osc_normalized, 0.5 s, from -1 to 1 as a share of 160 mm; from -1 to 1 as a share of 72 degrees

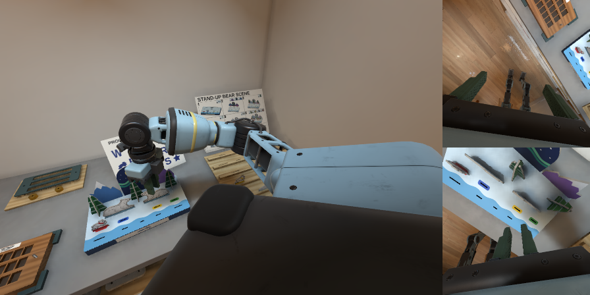R 476 -317 135, 1 1 -100, 24 -97 -1, 19. L 494 125 331, 0 0 -100, 0 -100 0, 110. Base. Head -63 34. Camera 115 -79 542, 37 -74 -56, -89 -45 0

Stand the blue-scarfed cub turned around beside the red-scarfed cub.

[-0.540, -0.662, 0.014, 0.001, 0.001, -0.434, 0.65, 0.000, 0.000, 0.000, 0.000, 0.000, 0.000, -1.00, 0.000, 0.000, 0.000, 0.000, 0.000]
